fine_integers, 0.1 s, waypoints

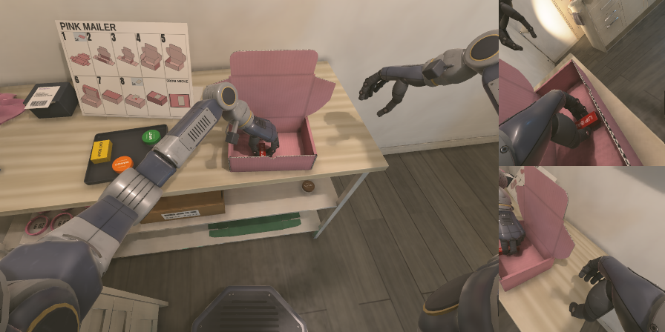R 599 -336 179, -1 21 -98, 89 45 9, 51, tips 15 14 124, 21 80 125, 4 80 125, -13 81 122, -28 83 109. L 550 -42 23, 0 0 -100, -3 100 0, 14, tips 16 -31 124, 25 -60 126, 6 -61 125, -10 -43 56, -22 -41 51. Base. Head 0 55. Camera 106 -2 594, 57 0 -82, 0 -100 0
59854,-33590,17899,-15625,-25762,-2632,5148,1486,1363,12412,2117,8040,12539,409,7984,12526,-1256,8128,12160,-2755,8299,10949,54984,-4233,2286,546,-31409,-8,1431,1552,-3135,12408,2469,-6029,12555,633,-6102,12493,-997,-4307,5614,-2184,-4147,5069,0,0,0,25,9657

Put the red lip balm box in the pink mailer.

59855,-33606,17894,-15487,-25898,-2603,5165,1476,1343,12411,2037,8059,12537,407,7910,12524,-1261,8152,12154,-2809,8381,10912,54980,-4245,2287,544,-31407,-14,176,1556,-2979,12410,2465,-6035,12557,636,-6154,12495,-1019,-4250,5581,-2146,-4147,5064,5,11,-1,31,9656
